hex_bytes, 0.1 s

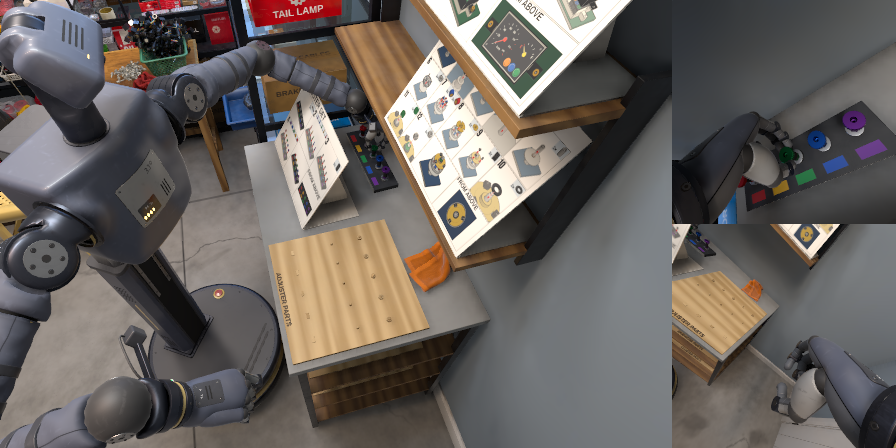R -177 730 164, 0 100 1, 93 0 38, 11, tips 17 28 107, 17 66 108, 6 43 74, -10 40 66, -21 39 60. L 128 1016 1064, -14 99 -5, -91 -15 -38, 19, tips 15 -30 124, 24 -63 125, 7 -65 125, -9 -40 61, -21 -40 55. Base. Camera 1082, -1 81 58, 100 1 0

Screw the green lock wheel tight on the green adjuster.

800800800800800800E0F8008008008008008008008008008008008008008008008017FF80B7FC7C998EF477FC82780E8027E980D7FA7E5806800800800800800800800800800
